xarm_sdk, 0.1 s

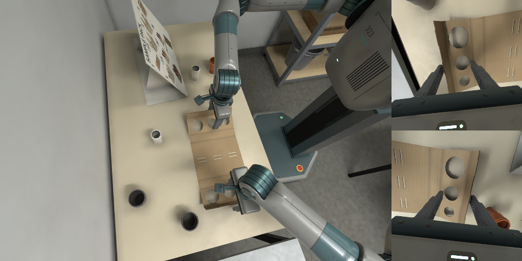R 589 14 42, 0 -4 -100, 4 -100 4, 75. L 577 336 41, 0 4 -100, 4 -100 -4, 75. Camera 765 365 779, -12 -38 -92, -99 15 6
right.set_servo_cartesian([589.2, 13.8, 42.1, 177.5, -0.2, 2.2])
right.set_gripper_position(496)
left.set_servo_cartesian([576.6, 335.8, 41.1, -177.5, -0.2, 2.3])
left.set_gripper_position(499)

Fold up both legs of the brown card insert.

right.set_servo_cartesian([564.3, 6.4, 35.2, 178.1, -0.2, 2.2])
left.set_servo_cartesian([552.8, 341.2, 33.8, -177.9, -0.3, 2.3])
